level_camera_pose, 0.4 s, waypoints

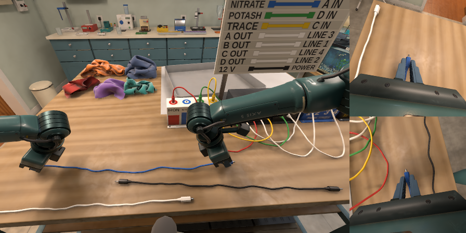R 163 416 295, 50 87 4, 7 0 -100, 12. L -427 416 281, -63 78 0, -2 -2 100, 12. Base. Camera 1298, 0 62 78, 100 0 0
R541604324550587504507500400012 L393604320437578500498498600012 B500500500

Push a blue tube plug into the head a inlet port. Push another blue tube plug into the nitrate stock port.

R546580333546587520541500409000 L420580329461592509472479594000
